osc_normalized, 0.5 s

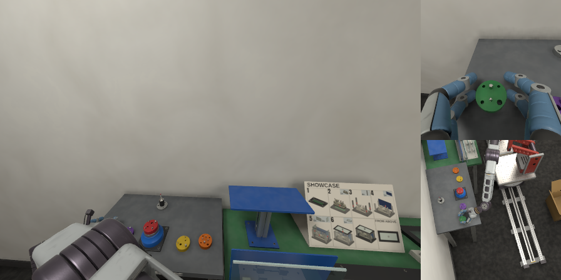R 717 717 909, 83 9 -54, 10 -100 -1, 46, tips 18 -31 146, 18 31 147, -18 35 147, -18 -35 147. Camera 257 196 1511, 94 6 -34, 6 -100 0

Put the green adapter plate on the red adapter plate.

[-0.007, -0.060, 0.183, -0.002, -0.002, 0.223, 0.27, 0.000, 0.000, 0.000, 0.000, 0.000, 0.000, 0.000, -0.019, -0.005, 0.000, 0.027, -0.004]
